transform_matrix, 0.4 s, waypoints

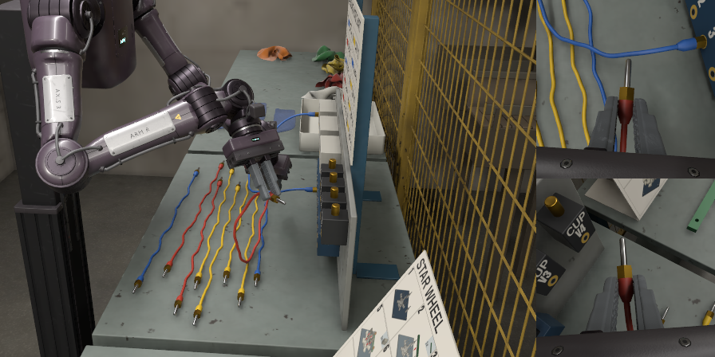R 498 -334 253, 40 -53 -75, -82 -57 -3, 14. L 493 26 98, 16 52 -84, 95 -30 0, 14. Base. Camera 545 -1401 771, -4 91 -42, 100 6 2
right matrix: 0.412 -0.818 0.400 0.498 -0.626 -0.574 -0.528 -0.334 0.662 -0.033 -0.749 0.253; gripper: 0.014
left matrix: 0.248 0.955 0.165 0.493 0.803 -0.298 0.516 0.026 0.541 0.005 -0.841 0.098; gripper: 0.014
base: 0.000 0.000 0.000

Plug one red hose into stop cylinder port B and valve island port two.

right matrix: 0.586 -0.616 0.526 0.506 -0.550 -0.780 -0.300 -0.185 0.595 -0.114 -0.796 0.219; gripper: 0.000
left matrix: 0.542 0.765 0.348 0.496 0.643 -0.644 0.414 0.074 0.541 0.000 -0.841 0.176; gripper: 0.000
